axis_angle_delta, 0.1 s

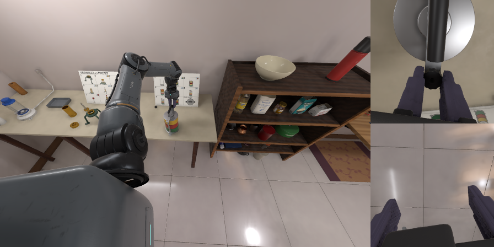R 574 -254 887, 0 0 -100, 0 -100 0, 94. L 198 771 980, -5 -11 -99, -88 48 -1, 24. Base. Head 80 52. Camera 173 74 1640, 11 61 -79, 98 -17 0

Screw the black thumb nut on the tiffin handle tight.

right position: 0.0 0.0 0.0
left position: 0.0 0.0 0.0; rotation: -0.04 -0.12 -0.99 23.2; gripper: 1.4
head: -0.1 0.0
